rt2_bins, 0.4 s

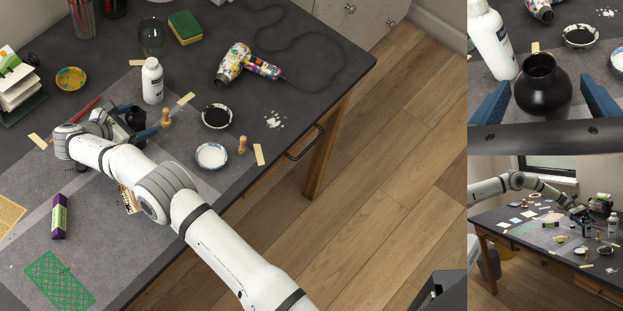R 377 -673 849, -68 -57 -46, -64 77 -1, 80. Camera 326 415 2415, -9 -53 -84, -100 7 6

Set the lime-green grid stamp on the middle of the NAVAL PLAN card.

0 154 151 144 144 108 127 70
